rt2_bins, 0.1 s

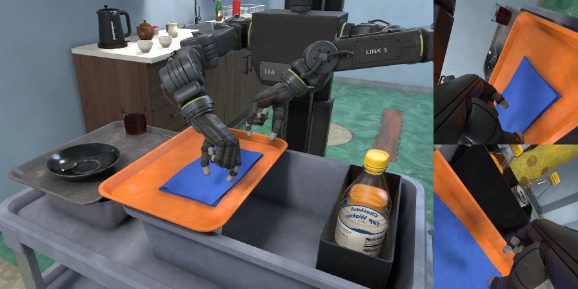R 682 46 949, 27 2 -96, 0 100 2, 24, tips 12 14 104, 13 64 105, 5 37 62, -8 34 56, -17 33 50. L 531 73 979, 46 5 -88, -11 99 0, 24, tips 12 -14 104, 13 -65 105, 5 -37 63, -8 -34 55, -17 -33 50. Camera 1193 320 1291, -79 -43 -43, -48 88 0

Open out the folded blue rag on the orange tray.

0 128 128 126 128 128 128 180 128 128 128 128 128 128 128 128 128 128 128 128 128 128 128 128 125 120 128 127 124 177 128 128 128 128 128 128 128 128 128 128 128 128 128 128 128
